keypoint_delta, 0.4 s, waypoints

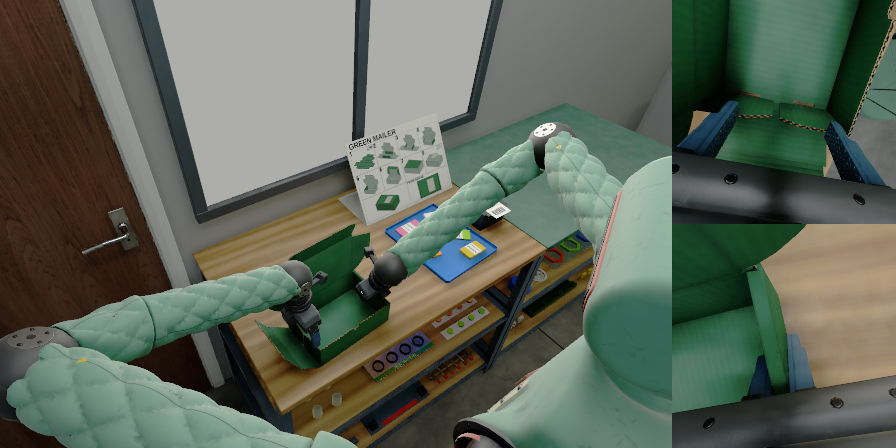R 84 997 808, -26 90 35, 80 0 60, 9. L -82 934 642, 8 100 6, 59 0 -81, 90. Base. Camera 1022, 0 66 75, 100 0 0

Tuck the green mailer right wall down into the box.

R502521499502498507495498502 L501507499500501498495499505 B500500500
